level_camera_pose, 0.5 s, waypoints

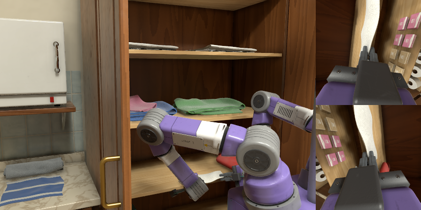R 309 506 1213, -64 35 69, -14 -93 34, 8. L 149 509 1148, 5 34 94, 14 93 -34, 10. Camera 1299, 0 13 99, 100 0 0
R577626553436535569486407534008 L537627537505534594514593466010

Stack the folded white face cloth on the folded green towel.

R577627553436535568486407534005 L537627536505534594515593465004
